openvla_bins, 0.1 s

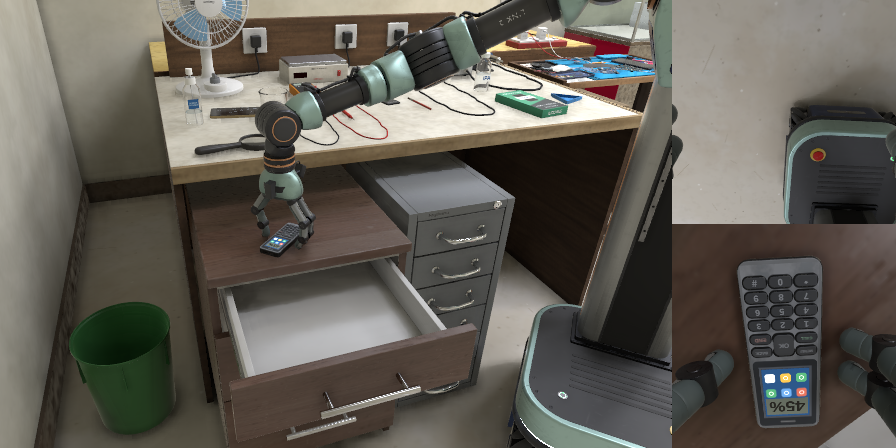R -109 21 1042, -1 87 49, 90 22 -37, 67, tips 0 -41 145, 12 43 146, -12 43 146. L 719 236 598, -1 87 49, -90 -22 37, 126, tips 0 75 145, 12 -74 147, -12 -74 147. Camera 660, 2 -87 -49

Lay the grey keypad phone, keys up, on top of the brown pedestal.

130 125 126 133 129 126 120 128 110 130 128 141 129 128 141 129 128 128 128 128 128 128 255 128 128 128 128 128 128 128 128 128
